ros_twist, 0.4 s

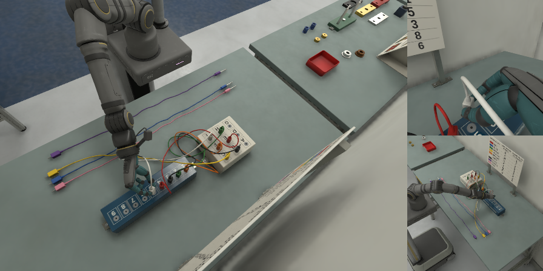R 615 -301 103, 67 33 -67, 48 -87 5, 4, tips 12 28 104, 13 52 105, 5 38 52. Base. Camera 804 -329 747, -33 36 -87, 62 78 10

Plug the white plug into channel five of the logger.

twist: {linear: {x: 0.000, y: 0.000, z: 0.000}, angular: {x: 0.00, y: 0.00, z: 0.00}}
gripper: {position: 0.000}
thumb: {thumb_x: -0.005, thumb_y: -0.027, thumb_z: 0.012}
index: {index_x: -0.006, index_y: 0.027, index_z: 0.013}
middle: {middle_x: 0.000, middle_y: 0.000, middle_z: 0.000}
cmd_vel: {linear: {x: 0.000, y: 0.000}, angular: {z: 0.000}}
